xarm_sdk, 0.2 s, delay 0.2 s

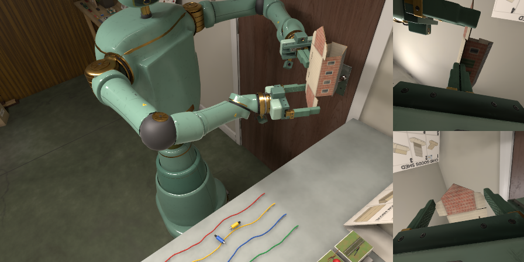R 590 38 1211, 83 56 0, -56 83 1, 103. L 560 87 1298, 55 -84 0, 84 55 0, 1. Base. Camera 726 -659 1737, -48 56 -68, 83 55 -13
right.set_servo_cartesian([589.7, 37.9, 1210.8, 106.5, 89.5, 140.8])
right.set_gripper_position(795)
left.set_servo_cartesian([560.3, 86.6, 1297.9, 126.5, 89.8, 69.9])
left.set_gripper_position(7)
base.move(0.0, 0.0, 0.0)

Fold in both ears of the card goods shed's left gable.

right.set_servo_cartesian([598.6, 43.6, 1210.1, 103.9, 89.5, 138.1])
right.set_gripper_position(695)
left.set_servo_cartesian([560.1, 86.2, 1297.6, 119.0, 89.9, 62.3])
left.set_gripper_position(0)
base.move(0.0, -0.1, 0.0)
